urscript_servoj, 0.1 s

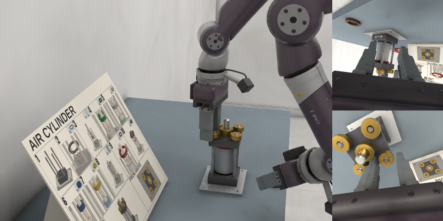R joints -25 57 23 59 0 41 29, 513 21 138, 0 0 -100, 8 100 0, 35. L joints 4 52 64 95 -32 -80 -20, 350 90 80, 66 -48 -58, 59 81 0, 42. Torso joints 889. Base. Camera 173 1162 633, 34 -87 -35, -93 -37 1
servoj([-0.4349, 0.9877, 0.4047, 1.0322, -0.0008, 0.7204, 0.5121]) # right
rq_move(161) # right
servoj([0.0631, 0.9073, 1.1196, 1.6597, -0.5605, -1.4025, -0.3421]) # left
rq_move(141) # left
set_torso([0.889])
set_base([0.000, 0.000, 0.0000])

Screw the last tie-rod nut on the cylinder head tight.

servoj([-0.4443, 0.9786, 0.4101, 1.0422, -0.0073, 0.7104, 0.0939]) # right
rq_move(155) # right
servoj([0.0623, 0.9066, 1.1198, 1.6604, -0.5597, -1.4030, -0.3422]) # left
